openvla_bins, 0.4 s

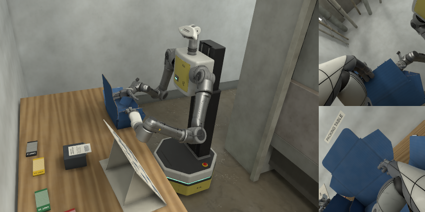R -241 -44 1857, 18 59 -79, -98 3 -21, 104, tips 6 -39 115, 25 143 112, 7 143 112, -11 143 108. L -168 79 1630, -37 16 91, 23 97 -8, 70, tips 12 -8 134, 25 -93 136, 7 -94 135, -11 -94 132. Base. Camera 1009, 5 -86 -50

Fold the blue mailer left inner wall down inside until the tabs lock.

132 132 133 126 121 135 255 128 128 128 128 128 128 128 128 128 128 128 127 128 128 128 128 128 128 172 128 128 128 128 128 128 128 128 128 128 128 128 128 128 128
